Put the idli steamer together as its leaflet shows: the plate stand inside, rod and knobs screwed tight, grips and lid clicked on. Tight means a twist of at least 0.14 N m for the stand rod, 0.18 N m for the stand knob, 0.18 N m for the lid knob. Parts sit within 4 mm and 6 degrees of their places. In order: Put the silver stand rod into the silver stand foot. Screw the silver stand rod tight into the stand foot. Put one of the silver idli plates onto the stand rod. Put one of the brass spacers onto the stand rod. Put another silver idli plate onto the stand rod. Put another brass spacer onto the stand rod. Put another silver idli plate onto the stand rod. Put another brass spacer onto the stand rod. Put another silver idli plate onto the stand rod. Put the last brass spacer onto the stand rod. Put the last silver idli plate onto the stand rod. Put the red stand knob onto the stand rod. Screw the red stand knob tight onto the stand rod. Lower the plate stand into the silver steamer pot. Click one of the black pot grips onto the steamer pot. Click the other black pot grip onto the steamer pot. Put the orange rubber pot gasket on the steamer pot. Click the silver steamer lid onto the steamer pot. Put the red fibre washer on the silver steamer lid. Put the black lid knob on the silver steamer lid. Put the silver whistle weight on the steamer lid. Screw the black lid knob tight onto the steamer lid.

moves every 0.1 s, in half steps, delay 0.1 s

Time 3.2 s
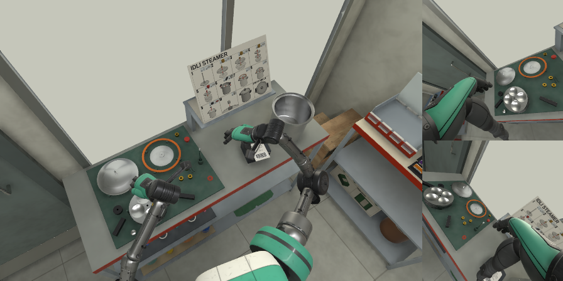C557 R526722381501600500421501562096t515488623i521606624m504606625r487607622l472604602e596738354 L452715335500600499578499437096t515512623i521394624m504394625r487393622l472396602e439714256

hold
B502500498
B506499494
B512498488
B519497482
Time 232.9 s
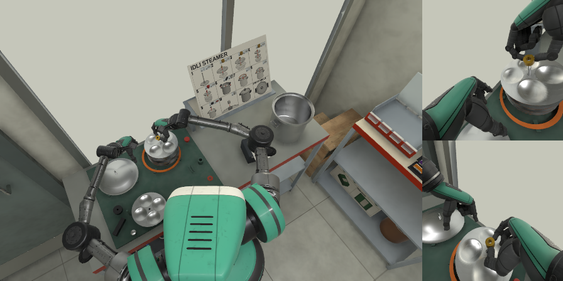C557 R437771424477595477427499568008t518530606i518561608m506544566r490542559l479540553e550732398 L409783414526596503508501400058t515505625i515407627m506457572r490459564l478461558e388742305

R500500500499500502500t500501499
R502504501494500504500i501495498
R505508504490500508500
R506510505486500511500
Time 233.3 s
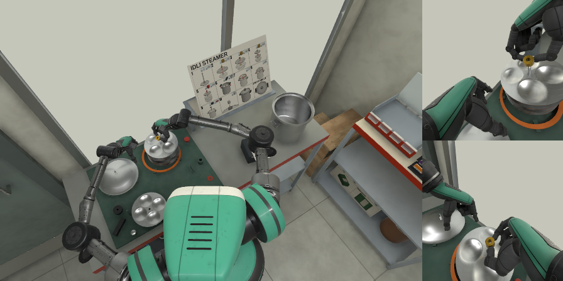C557 R437772424476593474427500568008t518530606i518561608m506544566r490542559l479540553e550733398 L409783414526596503508501400058t515505625i515407627m506457572r490459564l478461558e388742305

R506510505486500511500
R501510503
R500510500497500503500
R498510499
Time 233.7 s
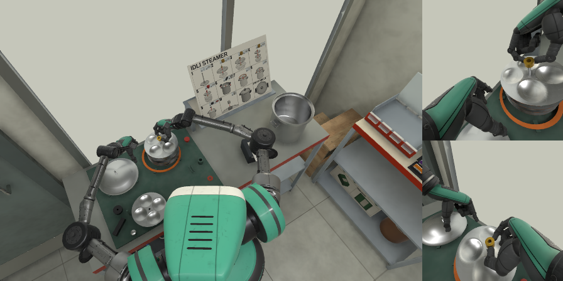C557 R438774424470589467427500568008t518530606i518561608m506544566r490542559l479540553e552736397 L409783414526596503508501400058t515505625i515407627m506457572r490459564l478461558e388742305

R500510500
hold
hold
hold
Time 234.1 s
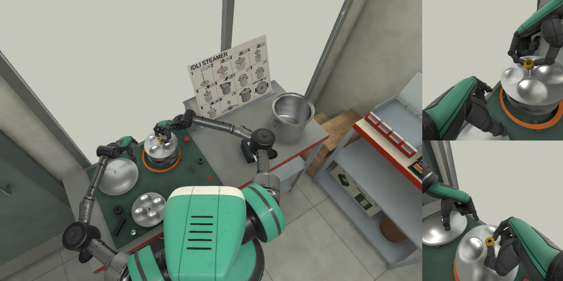C557 R438776424470589467427500568008t518530606i518561608m506544566r490542559l479540553e552737397 L409783414526596503508501400058t515505625i515407627m506457572r490459564l478461558e388742305

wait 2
R500516500
R500534500
R501538498t500502499
R500530500
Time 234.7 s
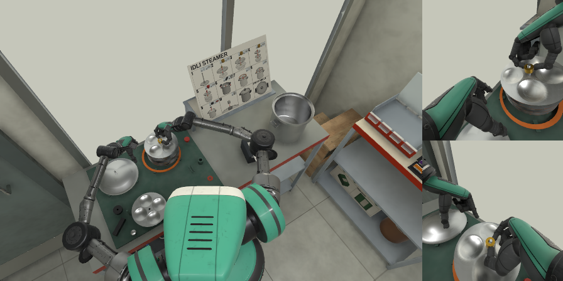C557 R438781424470589467427500568008t518530606i518561608m506544566r490542559l479540553e552739397 L409783414526596503508501400058t515505625i515407627m506457572r490459564l478461558e388742305

R500516500
hold
hold
hold
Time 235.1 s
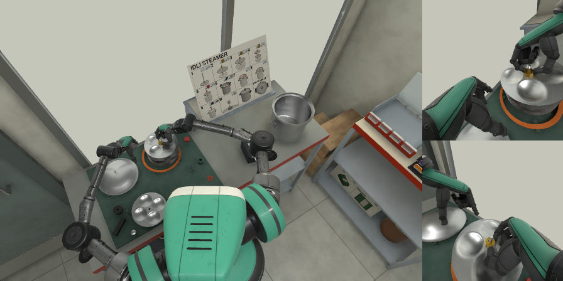C557 R438783424469589467427500568007t518530607i518561608m506544566r490542559l479540553e552740397 L409783414526596503508501400058t515505625i515407627m506457572r490459564l478461558e388742305

Rt500501499i500498499 L499500473500502500500
R500496500t499500500i500499500 L497502444
R506470505t500499500i500501500e504486502 L494504412500502500500
R514442513t500498500i500502500e510472502 L494504392500504500500
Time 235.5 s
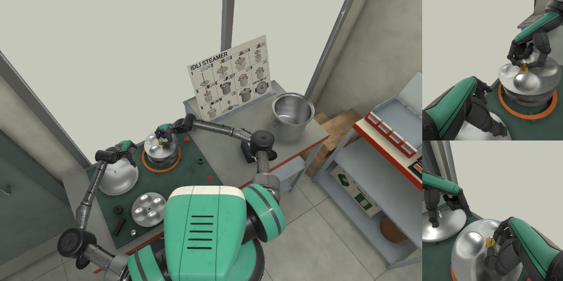C557 R438781425469589466427500568008t518530607i518561608m506544566r490542559l479540553e553739397 L409784404526597503507501400058t515505625i515407627m506457572r490459564l478461558e383743295

R528422526500502500500t500497500i499505500m500500501r500500501l500500501 L494504378e467492388
R538420524500504500500t499492501i499510500m500499504r500500502 L495504377498504499500e476484384
R530436474503508497500t498488501i498514499m500499505r500500503l500499502 L497504378499506497500
R515464414505514494500t497485507i498516505m500499505r500500503 L496508375
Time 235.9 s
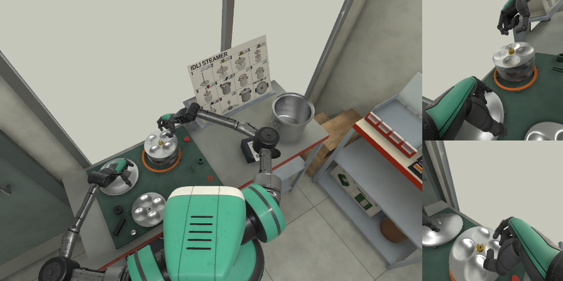C557 R444766427469590469429500570021t517521608i517571608m506543570r490542561l478540555e558732397 L407785379526597503504502400058t515506625i515407627m506457572r490459564l478461558e377741270

R506484377506520492500t497485513i498516514m500500504l500500502 L495512377498504499500
R504494370507522490500t499484515i499516516r500500502l500500502 L494524383498506499500
R505500368505520489500t503484510i500516510r500500502 L496552408
R506504371504520491500t501490504l500500502e477478503 L497576439
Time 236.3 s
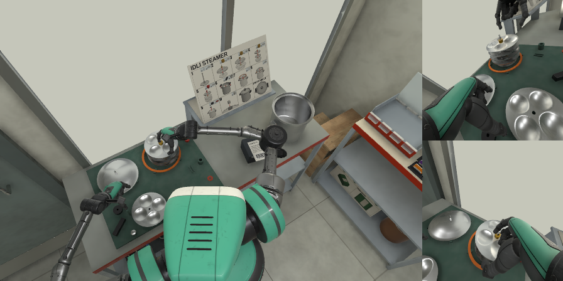C557 R446764404470593477439500579049t515503623i515592624m506543574r490542564l478539557e562729396 L406789357526597502502502400058t515506625i515407627m506457572r490459564l478461558e379737251

R505510373507520490500t499495500r500499501e455478506 L498572471
R503520374507520490500r500499501l501500502e437482508 L500550491500502500500
R503542378505520489500r500499501e422492508 L499526497
R504560390504518491500e411504503
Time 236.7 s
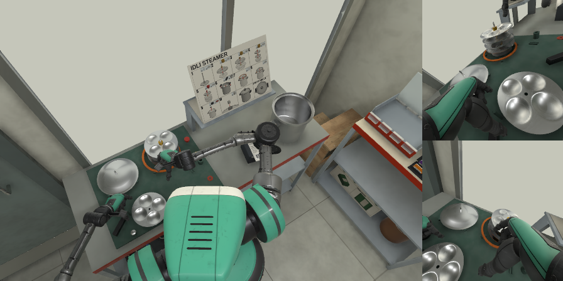C557 R447768375473595487454499589060t515496624i515599625m506543574r490541565l479539559e550725398 L406802351526596501500501400058t515506625i515407627m506457572r490459564l478461558e381737244

R504586409503514493500e414524500
R502604433504510495500e425542496 L502500501
R502608457e446550493
R502604477501502498500e468550494
